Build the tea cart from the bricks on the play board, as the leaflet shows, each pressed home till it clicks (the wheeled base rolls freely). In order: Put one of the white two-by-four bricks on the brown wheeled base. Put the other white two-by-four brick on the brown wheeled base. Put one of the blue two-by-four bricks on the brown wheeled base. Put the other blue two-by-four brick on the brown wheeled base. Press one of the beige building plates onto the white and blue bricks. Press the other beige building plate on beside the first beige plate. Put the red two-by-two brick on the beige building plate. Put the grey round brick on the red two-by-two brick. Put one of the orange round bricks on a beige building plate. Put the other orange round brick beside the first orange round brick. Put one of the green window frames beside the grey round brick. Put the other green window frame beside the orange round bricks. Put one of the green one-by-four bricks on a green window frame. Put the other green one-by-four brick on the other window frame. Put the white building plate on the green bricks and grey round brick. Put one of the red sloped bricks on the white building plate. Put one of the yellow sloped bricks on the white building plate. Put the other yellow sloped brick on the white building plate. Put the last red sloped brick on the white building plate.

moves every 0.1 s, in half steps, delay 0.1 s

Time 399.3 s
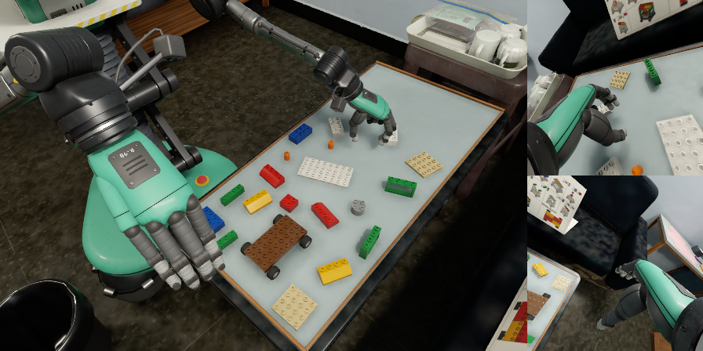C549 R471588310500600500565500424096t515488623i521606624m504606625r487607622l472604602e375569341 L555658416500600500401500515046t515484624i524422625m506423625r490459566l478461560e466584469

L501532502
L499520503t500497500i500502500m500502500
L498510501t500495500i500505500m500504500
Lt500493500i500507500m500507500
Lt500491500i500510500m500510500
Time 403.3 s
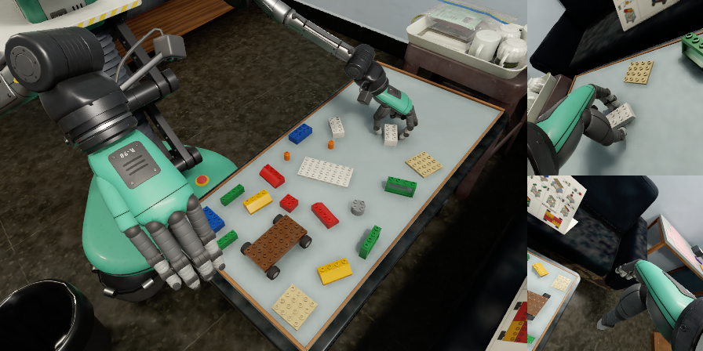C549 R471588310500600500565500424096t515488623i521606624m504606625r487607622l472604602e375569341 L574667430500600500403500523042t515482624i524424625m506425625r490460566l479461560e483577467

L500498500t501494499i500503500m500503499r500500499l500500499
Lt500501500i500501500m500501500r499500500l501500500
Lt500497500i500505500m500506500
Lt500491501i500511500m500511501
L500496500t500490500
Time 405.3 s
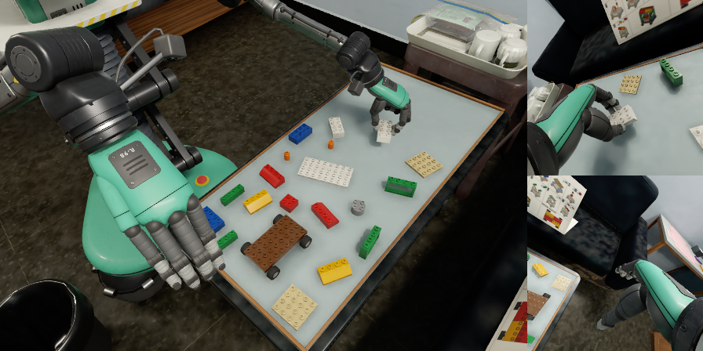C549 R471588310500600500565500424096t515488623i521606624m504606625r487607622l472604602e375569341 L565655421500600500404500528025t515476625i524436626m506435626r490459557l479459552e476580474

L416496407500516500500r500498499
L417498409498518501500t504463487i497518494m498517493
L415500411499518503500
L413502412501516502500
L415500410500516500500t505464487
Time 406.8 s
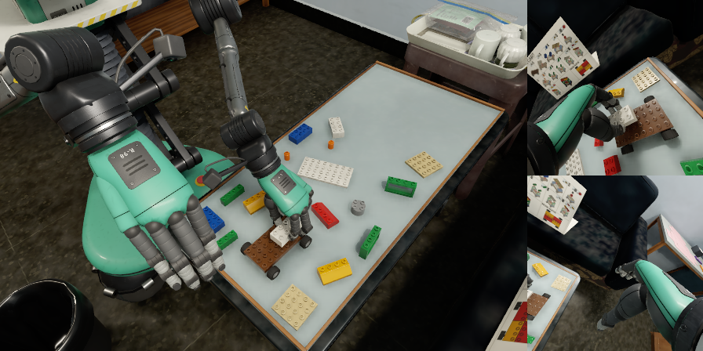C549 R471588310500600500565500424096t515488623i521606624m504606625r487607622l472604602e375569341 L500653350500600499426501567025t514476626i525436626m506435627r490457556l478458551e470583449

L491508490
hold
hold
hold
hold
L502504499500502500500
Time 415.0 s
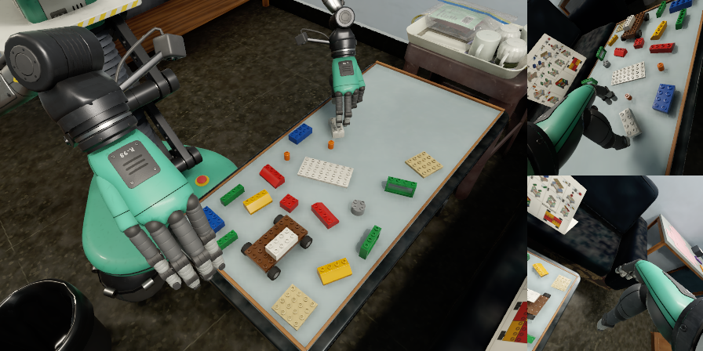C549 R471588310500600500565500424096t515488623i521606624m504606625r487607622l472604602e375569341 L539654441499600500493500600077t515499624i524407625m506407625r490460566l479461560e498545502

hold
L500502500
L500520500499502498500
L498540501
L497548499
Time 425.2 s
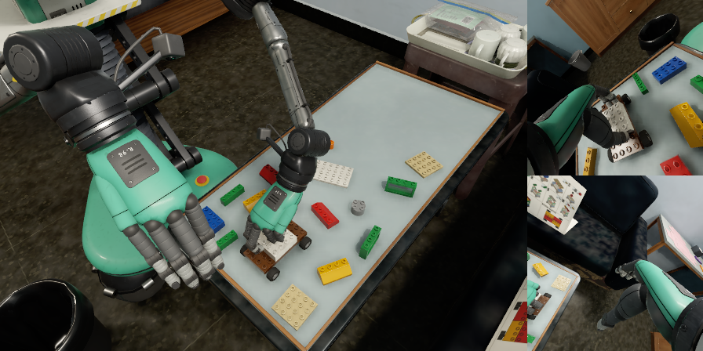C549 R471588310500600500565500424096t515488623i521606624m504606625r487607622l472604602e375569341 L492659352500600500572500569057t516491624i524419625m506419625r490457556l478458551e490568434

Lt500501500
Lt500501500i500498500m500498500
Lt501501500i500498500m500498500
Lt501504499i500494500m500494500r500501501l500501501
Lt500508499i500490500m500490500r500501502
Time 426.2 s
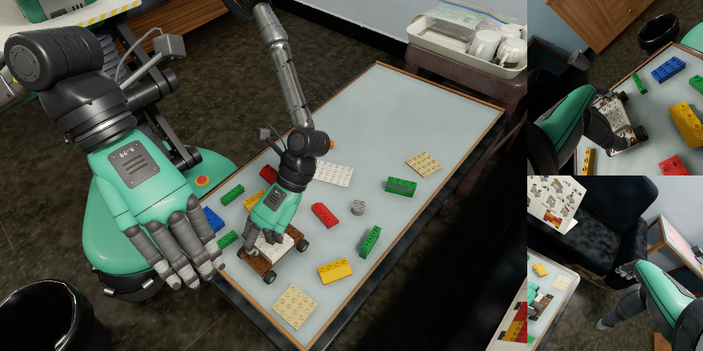C549 R471588310500600500565500424096t515488623i521606624m504606625r487607622l472604602e375569341 L491659352500600500572500569081t515501624i524406625m507404625r490460561l478460556e490568434

hold
L501498502r500499502l500500501
Ll500500501
hold
L498496501r500499501
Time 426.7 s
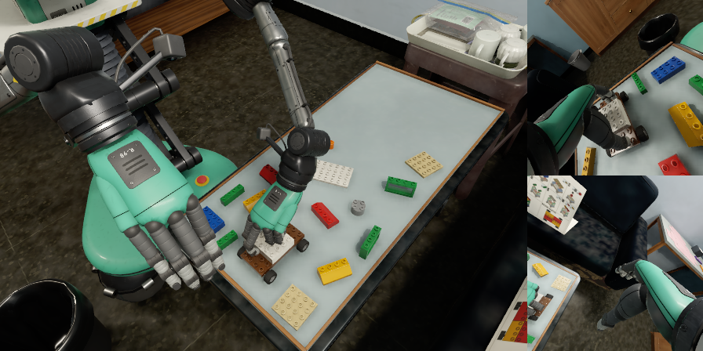C549 R471588310500600500565500424096t515488623i521606624m504606625r487607622l472604602e375569341 L492659352500600500572500569079t515500624i524406625m506406625r490460565l479461559e490568434

L497490499e513494507
L503474501500498500500r500500501e523490518
L508458506500492500500
L510458526500474500500
L512468544500456500500
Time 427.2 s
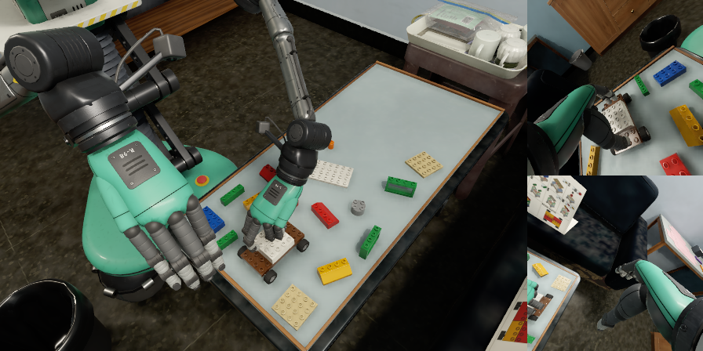C549 R471588310500600500565500424096t515488623i521606624m504606625r487607622l472604602e375569341 L492654352500600500570500571079t515500624i524406625m506406625r490460566l479461560e494566439

L514482556500444500500
L514496558499438503500
L516502562499434503500
L514500563500434500500
L513500561500436500500
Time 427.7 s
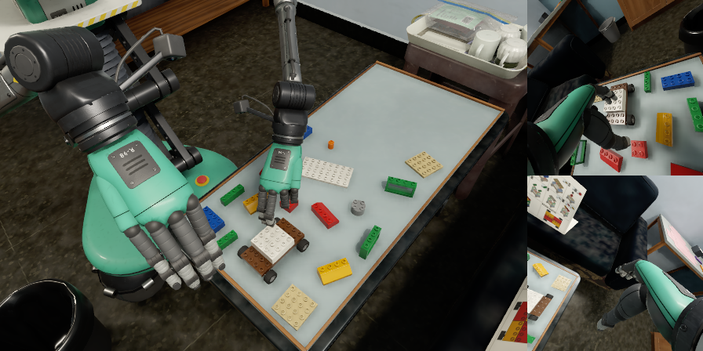C549 R471588310500600500565500424096t515488623i521606624m504606625r487607622l472604602e375569341 L496650367500600500526500597079t515500624i524406625m506406625r490460566l479461560e500564464

L515504560500436500500
L517506560500434500500
L517506560500432500500
L517506560502432499500
L516506562502434499500
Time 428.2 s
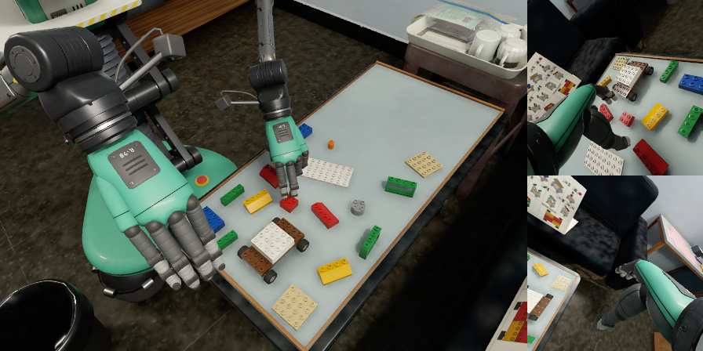C549 R471588310500600500565500424096t515488623i521606624m504606625r487607622l472604602e375569341 L500650383500600499467501594079t515500624i524406625m507406625r490460566l479461560e489568484

L516506564502434499500
L517504566502434499500
L519506565502432499500
L519508565502432499500
L514506565502434499500
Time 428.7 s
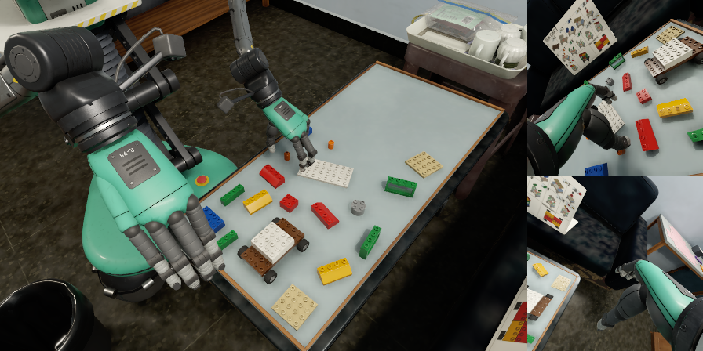C549 R471588310500600500565500424096t515488623i521606624m504606625r487607622l472604602e375569341 L504650400500600499418500558079t515500624i524406625m507406625r490460566l479461560e470574494

L511504562504434501500e441516498
L513506561504434501500e448516489
L516508562503432501500e451516484
L514508563503432501500e452518482
L513504561503434501500e457518476
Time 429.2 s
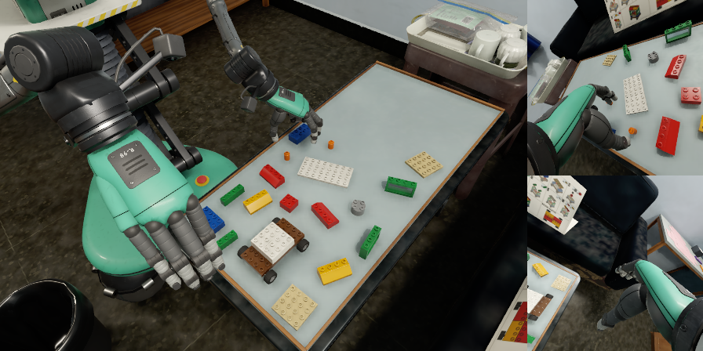C549 R471588310500600500565500424096t515488623i521606624m504606625r487607622l472604602e375569341 L509651416500600499400500500079t515500624i524406625m507406625r490460566l479461560e455578494

L513504561503434501500e462516472
L511506562503434501500e468514470
L507510554503442501500
L506512544503452501500
L505514530501466502500
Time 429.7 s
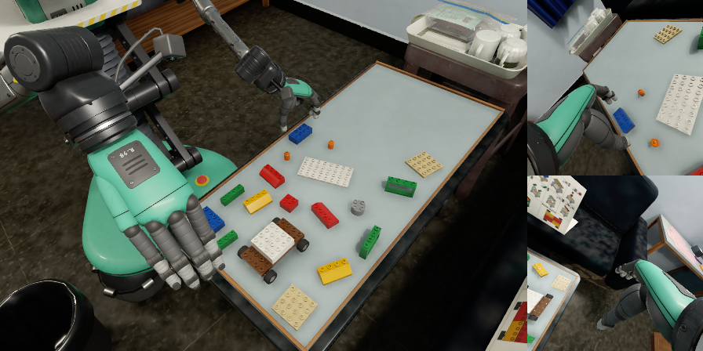C549 R471588310500600500565500424096t515488623i521606624m504606625r487607622l472604602e375569341 L513652432501600499417500445079t515500624i524406625m507406625r490460566l479461560e446581488

L504514518501480502500
L501508510503490501500
hold
hold
hold
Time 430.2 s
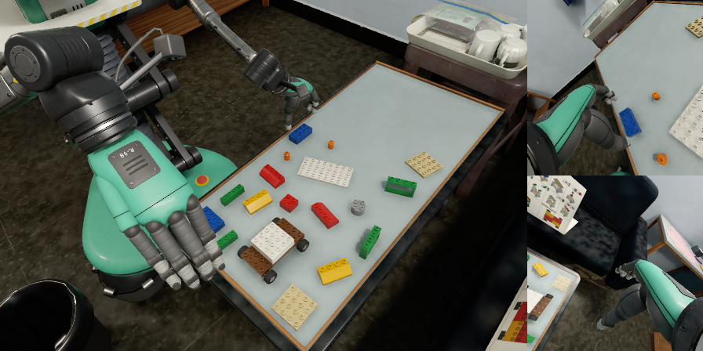C549 R471588310500600500565500424096t515488623i521606624m504606625r487607622l472604602e375569341 L514654437500600500428500431079t515500624i524406625m507406625r490460566l479461560e444583484

L500524500
L500546500e518502496
L498552501e520502496
L500544500e512502492
L499530498498500501500e510502493
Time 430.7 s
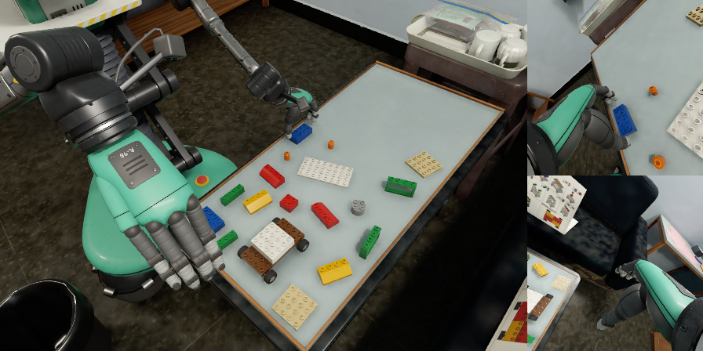C549 R471588310500600500565500424096t515488623i521606624m504606625r487607622l472604602e375569341 L514663437500600501428500431079t515500624i524406625m507406625r490460566l479461560e447583483

L497518499t500495500i500504500m500503500e512500498
L500510500t500494500i500506500m500506500e509500501
Lt500493500i500508500m500508500
Lt500493500
L500496500t500491500i500507500m500507500
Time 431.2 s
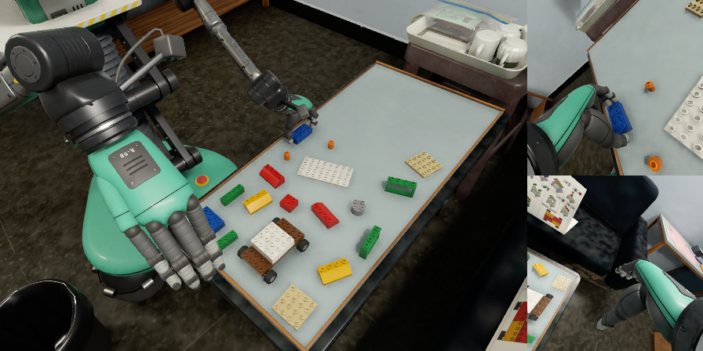C549 R471588310500600500565500424096t515488623i521606624m504606625r487607622l472604602e375569341 L514667437500600500428500431066t515493624i524413625m506413625r490460566l479461560e449584482

L500498500t500489500i500511500m500510500
Lt500495500i500506500m500511500
Lt500500501i500501500m500501500
L499498498t501485499i499506499m500504499r500500498l500500499
L500490500t502469494i498514498m499512497r500500497l500500497
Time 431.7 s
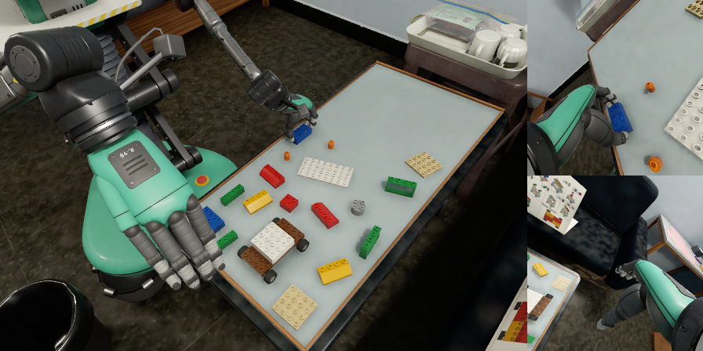C549 R471588310500600500565500424096t515488623i521606624m504606625r487607622l472604602e375569341 L514667437500600500428500431055t515489624i524419625m507419625r490460566l479461560e449584482

L500480500t503460489i498520497m499519495r500500497l501500497
L498468501i498521497r500500497
L499460496t503461489i498522496m500520495r500500497l501499498
L499472498r500500497l500500498
Lr500500497l500500498
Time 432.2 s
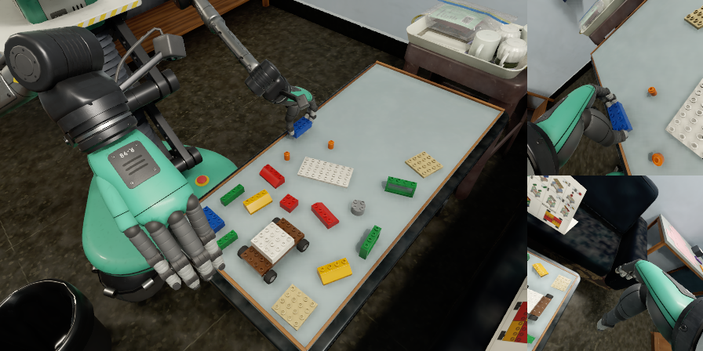C549 R471588310500600500565500424096t515488623i521606624m504606625r487607622l472604602e375569341 L514660436500600500428500431054t515487625i523419625m506419625r490460562l479460556e448583484

Lr500500497l500500498
hold
L499498498t503460489i499521496m499520495r500499498l500499498
L498486486500508500500
L496476468500518500500t503458488r499499498l500499498
L492476442500534500500
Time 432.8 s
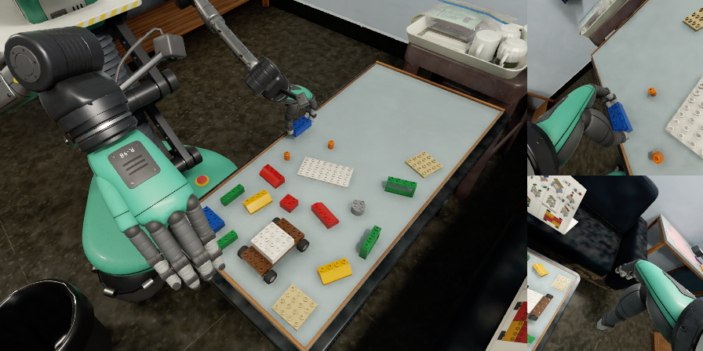C549 R471588310500600500565500424096t515488623i521606624m504606625r487607622l472604602e375569341 L514658435500600500426500432056t515490625i524418625m506418625r491460558l479460553e448583485

L488482416500548500500e527500493
L486488395500560500500t503457488r500498499l500499499
L487494385500566500500
L483494381498566501500
L480492378498566501500
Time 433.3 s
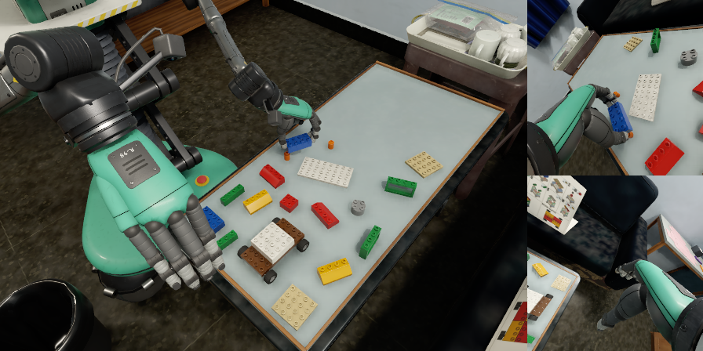C549 R471588310500600500565500424096t515488623i521606624m504606625r487607622l472604602e375569341 L511654412500600501404500472057t515490624i524418625m506418625r490458556l478458551e455583482

L478490379498568501500
L478488383498568501500e547500462
L480486385498568501500e549496457
L483486386498566501500e547494449
L486486395498560501500e542492449
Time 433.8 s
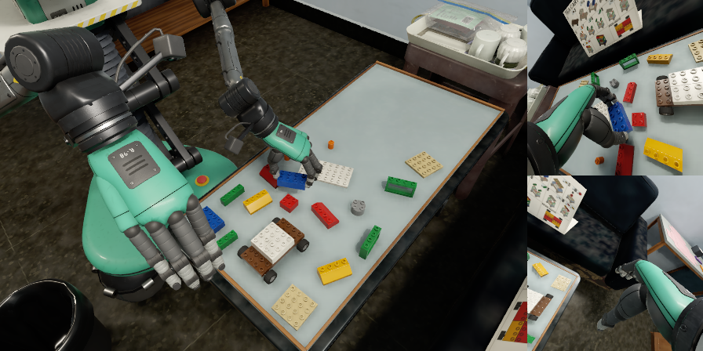C549 R471588310500600500565500424096t515488623i521606624m504606625r487607622l472604602e375569341 L505652380500600501406500534057t515490624i524418625m506418625r490457556l478458551e466584470

L486490410498552501500
L491496432498540501500
L493502452499530503500
L495508472499518503500
L496508489
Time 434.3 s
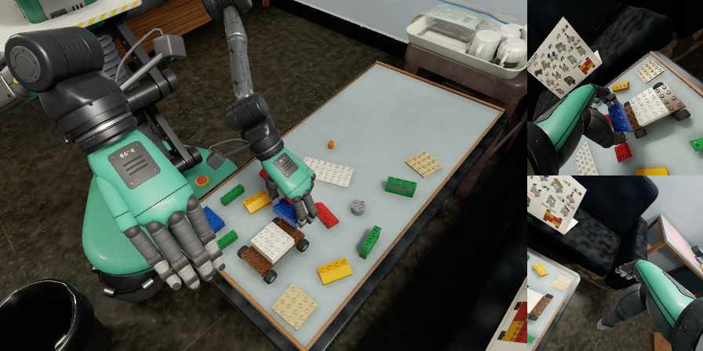C549 R471588310500600500565500424096t515488623i521606624m504606625r487607622l472604602e375569341 L502650358500600501429500571057t515490624i524418625m506418625r490457556l478458551e475582458

L499506498
L500502500498500501500
hold
hold
L498512501500498500500
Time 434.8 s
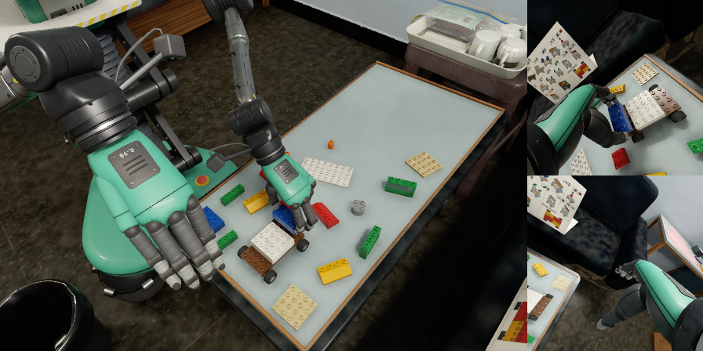C549 R471588310500600500565500424096t515488623i521606624m504606625r487607622l472604602e375569341 L502651356499600500432500573057t515490624i524418625m506418625r490457556l478458551e475582457

L498524501
L497524499499498498500
L499518498
L497512497
L497506497
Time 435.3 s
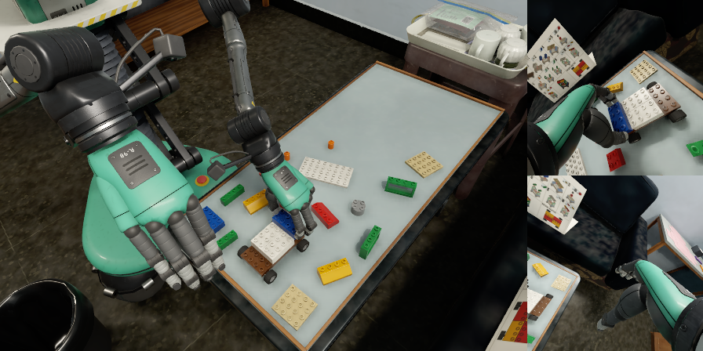C549 R471588310500600500565500424096t515488623i521606624m504606625r487607622l472604602e375569341 L502656356500600500431500572057t515490624i524418625m506418625r490457556l478458551e473582455

L497504497
L499506498
hold
L503500497
hold
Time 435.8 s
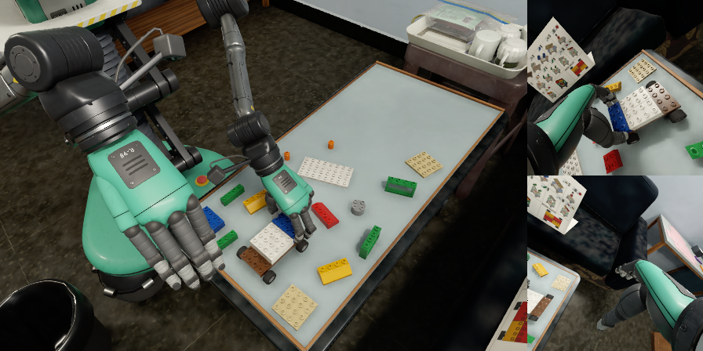C549 R471588310500600500565500424096t515488623i521606624m504606625r487607622l472604602e375569341 L501658355500600500431500572057t515490624i524418625m506418625r490457556l478458551e473583454

L503500497
L500500500t505456488
L499502503
hold
L499502503
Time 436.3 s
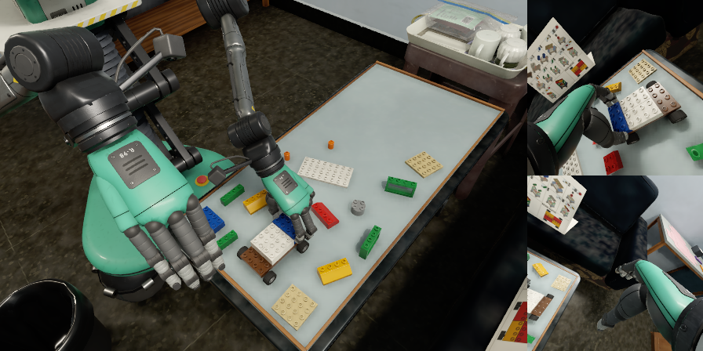C549 R471588310500600500565500424096t515488623i521606624m504606625r487607622l472604602e375569341 L502658355500600499431501572057t514490624i524418625m506418625r490457556l478458551e473583453

hold
hold
hold
L499508503
L498512501
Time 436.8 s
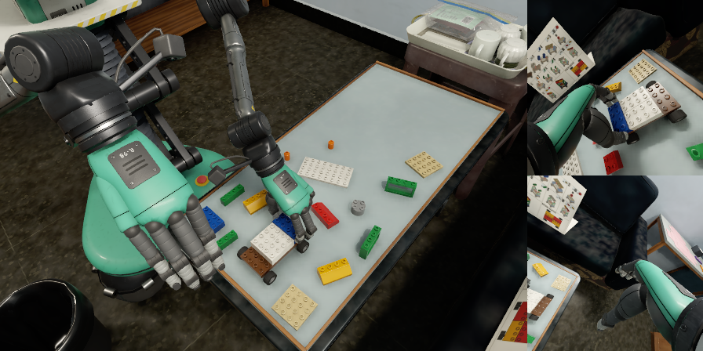C549 R471588310500600500565500424096t515488623i521606624m504606625r487607622l472604602e375569341 L502658355500600499431501572057t515490624i524418625m506418625r490457556l478458551e473583454

L499516503
L499520503
L499524504
L499526504
hold
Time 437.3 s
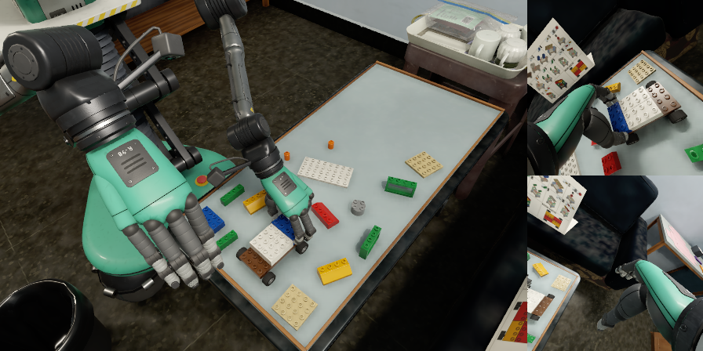C549 R470588310500600500565500424096t515488623i521606624m504606625r487607622l472604602e375569341 L501659355500600499431501572057t515491624i524419625m506419625r490457556l478458551e472583453

hold
hold
L501522508499500498500
L499522509496500495500
L499522511496498493500
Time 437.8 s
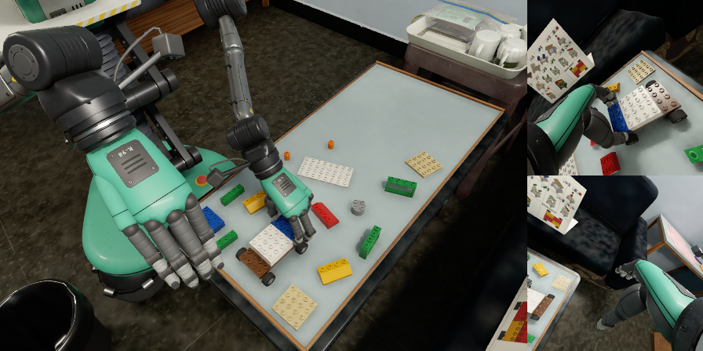C549 R470588310500600500565500424096t515488623i521606624m504606625r487607622l472604602e375569341 L501659354501600497431503572057t515491624i524419625m506419625r490457556l478458551e472583453

hold
L502522506504500501500
L503522503509500508500
L505524503512500511500
L506524505512500511500
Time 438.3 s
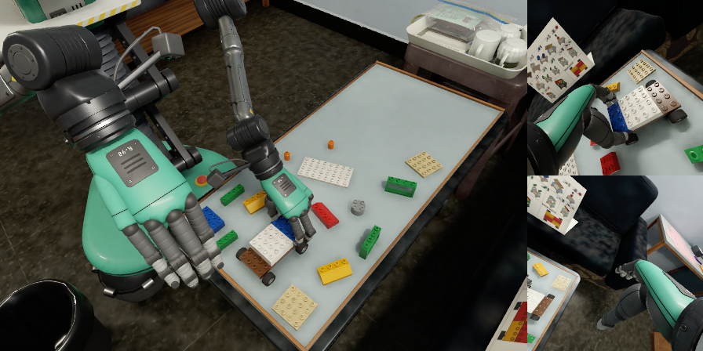C549 R470588310500600500565500424096t515488623i521606624m504606625r487607622l472604602e375569341 L501659354500600499431500572057t514491624i524419625m506419625r490457556l478458551e472583452

L502522506508500504500
L501522508502500499500
L499522509499500498500
L499520509497498497500
Le499500504
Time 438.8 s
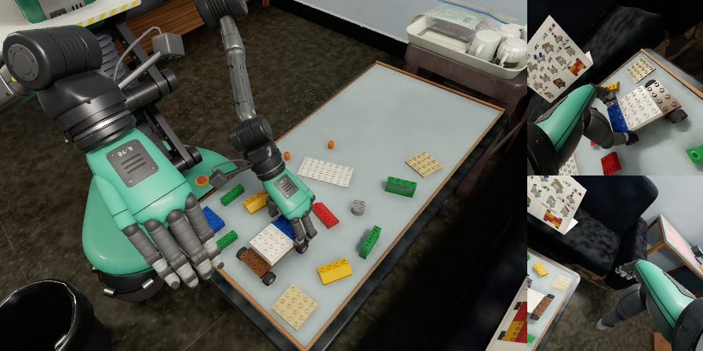C549 R470588310500600500565500424096t515488623i521606624m504606625r487607622l472604602e375569341 L502660354500600500431500572057t515492624i524420625m506420624r490457556l478458551e472582451

hold
L501522508
hold
hold
L501512508
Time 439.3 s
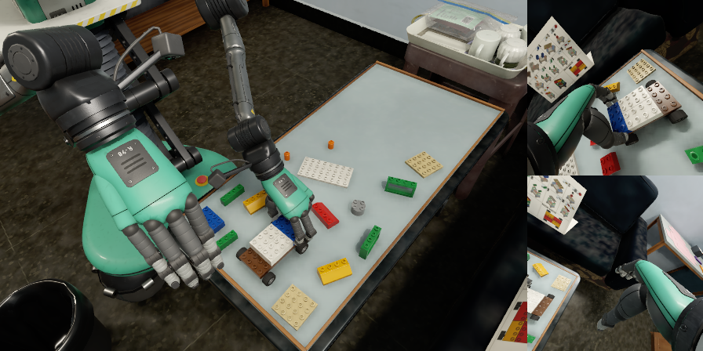C549 R470588310500600500565500424096t515488623i521606624m504606625r487607622l472604602e375569341 L501660354500600499431501572057t514492624i524420625m506419624r490457556l478458551e473582452

L501504508t503465493i498515498m500514497
L500502506t501488499i499506499m500505499
Lt500501500i500501500m500501500
Lt500502500i501500500m499500500
Lt500502500i500499500m500499500
